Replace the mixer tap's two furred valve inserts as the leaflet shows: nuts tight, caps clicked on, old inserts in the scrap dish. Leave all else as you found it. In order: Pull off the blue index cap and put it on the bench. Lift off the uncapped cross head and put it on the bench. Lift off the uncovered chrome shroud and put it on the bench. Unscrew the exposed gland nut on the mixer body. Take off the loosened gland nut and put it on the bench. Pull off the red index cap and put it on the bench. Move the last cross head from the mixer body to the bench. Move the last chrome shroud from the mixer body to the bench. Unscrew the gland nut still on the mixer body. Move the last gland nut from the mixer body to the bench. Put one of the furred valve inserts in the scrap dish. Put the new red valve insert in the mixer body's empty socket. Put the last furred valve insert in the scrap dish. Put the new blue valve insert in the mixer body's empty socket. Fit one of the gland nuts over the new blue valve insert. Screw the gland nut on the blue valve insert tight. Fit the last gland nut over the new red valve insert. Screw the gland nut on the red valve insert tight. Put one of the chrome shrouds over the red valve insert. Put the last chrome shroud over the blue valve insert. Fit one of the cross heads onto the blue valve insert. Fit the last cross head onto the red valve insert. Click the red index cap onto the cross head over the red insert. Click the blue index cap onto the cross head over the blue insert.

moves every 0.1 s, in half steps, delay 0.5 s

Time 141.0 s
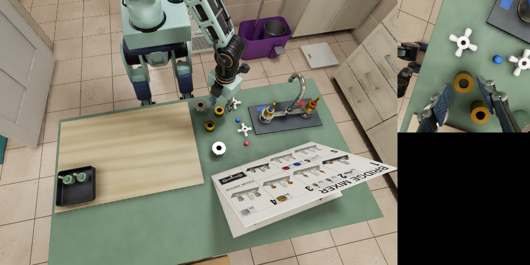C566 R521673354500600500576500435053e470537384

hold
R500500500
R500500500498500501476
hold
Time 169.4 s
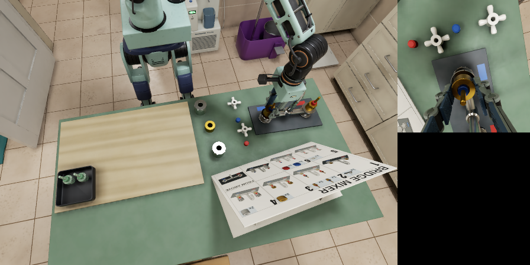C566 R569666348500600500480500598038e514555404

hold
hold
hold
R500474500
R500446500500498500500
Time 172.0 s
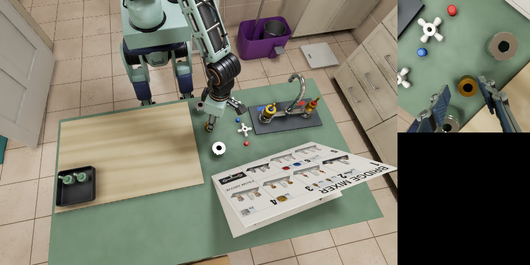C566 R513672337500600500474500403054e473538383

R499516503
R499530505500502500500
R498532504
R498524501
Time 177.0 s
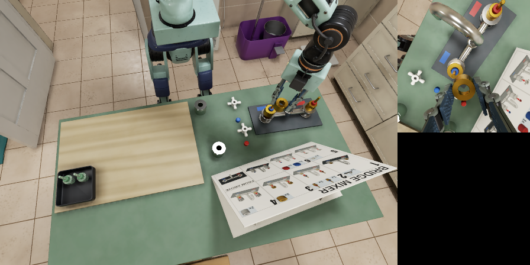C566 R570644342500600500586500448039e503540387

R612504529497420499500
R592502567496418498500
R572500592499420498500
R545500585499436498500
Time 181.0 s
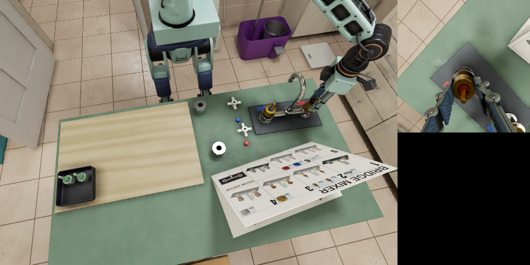C566 R610665355500600500448500414039e539562395

R501504502500618500500
R501504502500618500500
R501504502500616500500
R501504502500616500500
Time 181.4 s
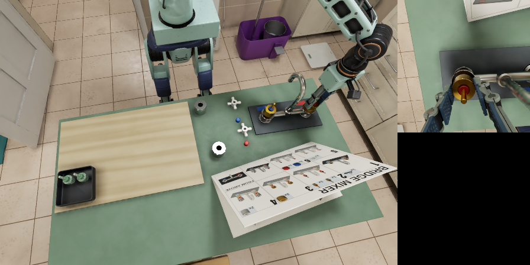C566 R610665355500600500401500483039e543561400

R501504502500616500500
R501504502500612500500
R501504502500604500500
R501504502500584500500
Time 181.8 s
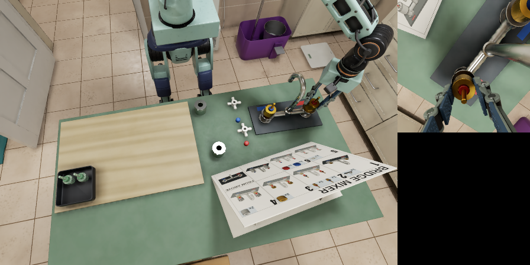C566 R610665355500600500423500564039e546562405

R501504502500550500500
hold
hold
hold
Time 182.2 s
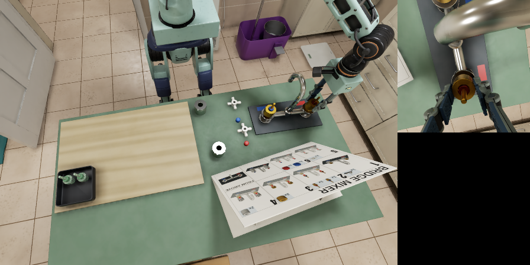C566 R610665355500600500495500600039e549563409

R500500500
hold
hold
hold
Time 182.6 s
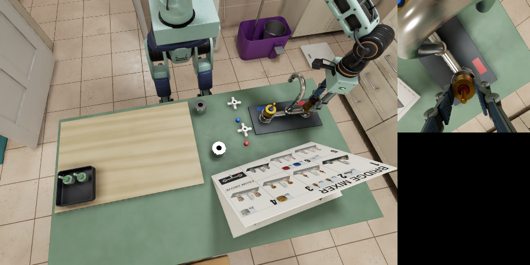C566 R610665355500600500517500599039e550564410

R500500500500500500515
R500500500500500500509
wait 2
R500502500500488500500
R501502502500456500500
R501502502500422500500
R501502502500398500500
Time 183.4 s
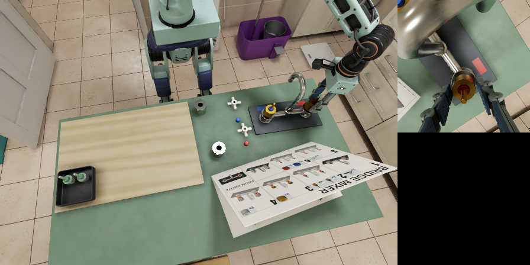C566 R610665355500600500517500599048e550563410

R500500500500386500500
R500500500500382500500
R499500498500382500500
R500500500500384500500
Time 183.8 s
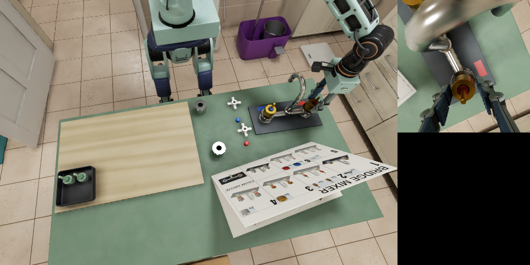C566 R610665355500600500485500599048e549563409

R500500500500384500500
R500500500500382500500
R499500498500382500500
R500500500500384500500
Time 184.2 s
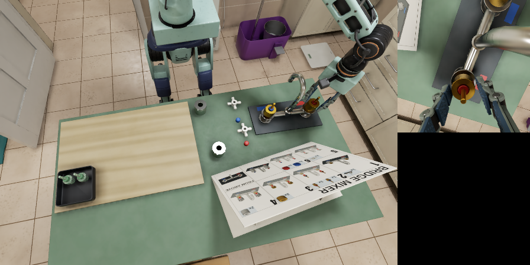C566 R610665355500600500414500551048e545562404

R500500500501382502500
R500500500501384502500
R500500500500384500500
R500500500500382500500
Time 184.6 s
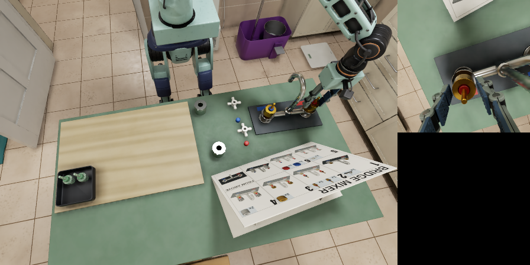C566 R610665355500600500406500466048e542561399

R500500500500384500500
R500502500500384500500
R500500500500396500500
R500500500500424500500
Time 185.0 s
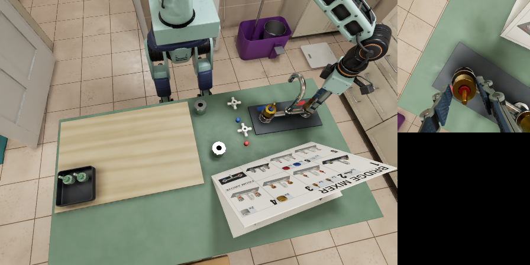C566 R610665355500600500467500406048e539562394

R500500500500450500500
R500502500500460500500
R500500500500462500500
R500500500500462500500
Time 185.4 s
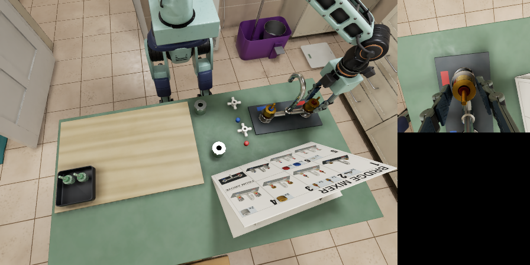C566 R610665355500600500549500413048e536563389

R500500500500454500500
R499500498500438500500
R500500500500436500480
R500500500500464500500
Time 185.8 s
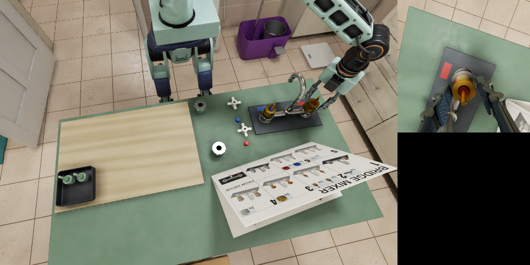C566 R611665355500600500576500435048e535564388

hold
hold
R500500500500500500500
hold
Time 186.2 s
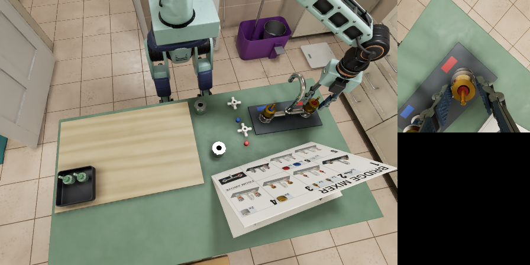C566 R611665355500600500596500472047e533565385

R500500500500504500500
R500500500500516500500
R500500500500526500500
R500500500500528500500
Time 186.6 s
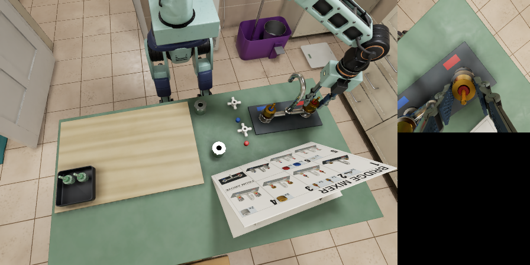C566 R610665355500600500597500477039e533565385

R500500500500528500500
R500500500500528500500
R500500500500542500500
R501500502500576500500
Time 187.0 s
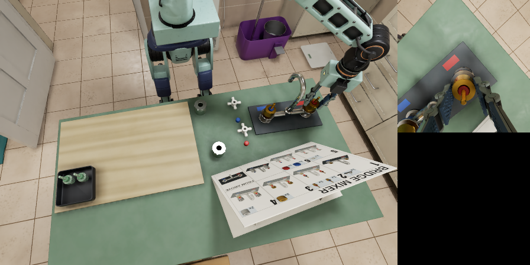C566 R610665355500600500594500467039e533565386

R501500502500606500500
R501500502500618500500
R501500502500616500500
R501500502500618500500
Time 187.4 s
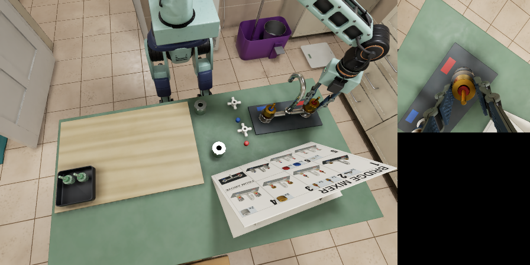C566 R610665355500600500583500444039e534564387

R501500502500616500500
R501500502500618500500
R501500502500618500500
R501500502500618500500
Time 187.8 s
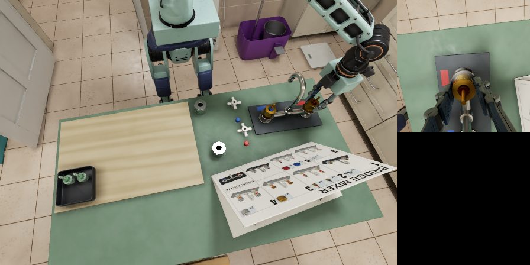C566 R610665355500600500514500401039e537563392

R501500502500616500500
R501500502500618500500
R501500502499618498500
R501500502499616498500
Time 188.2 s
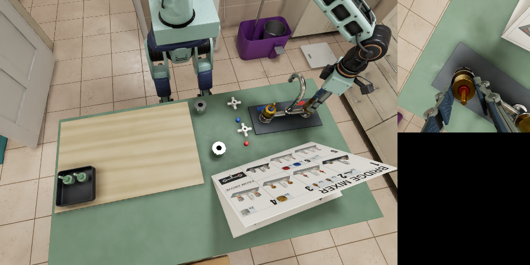C566 R610666355500600500431500427039e541562397

R501500502500618500500
R501500502500618500500
R501500502499616498500
R501500502500616500500
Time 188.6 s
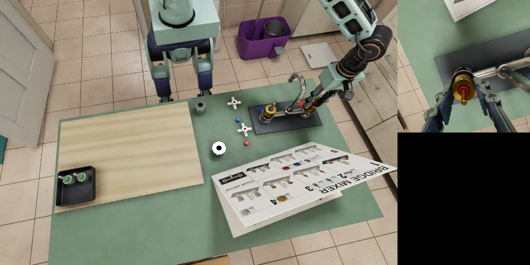C566 R610666355500600500400500507039e544562401

R501500502500614500500
R501500502500602500500
R501500502500576500500
R501500502500538500500
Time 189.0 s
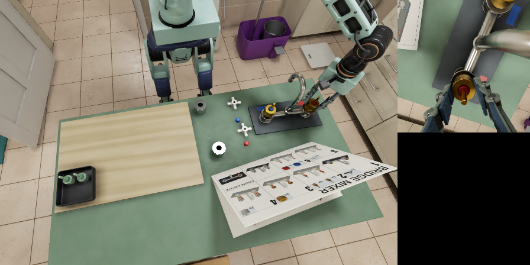C566 R610666355500600500442500582039e547562406

hold
hold
R501500502500500500515
R501500502500500500509
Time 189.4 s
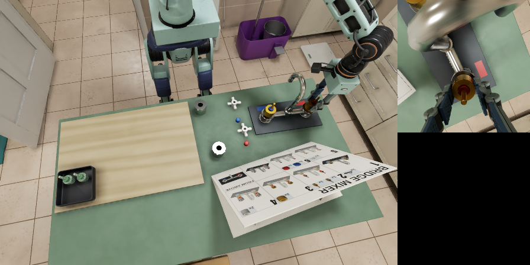C566 R610666355500600500513500599039e550564410

hold
R500500500
R499500498500496500500
R500500500500470500500
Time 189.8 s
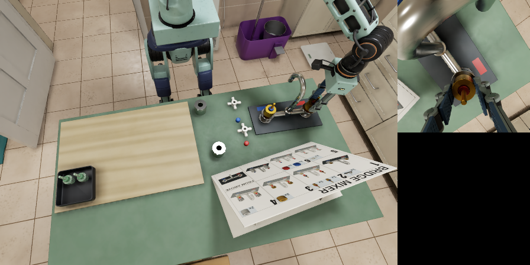C566 R610666355500600500518500598039e550564410

R500500500500436500500
R499500498500410500500
R499500498500392500500
R499500498500384500500
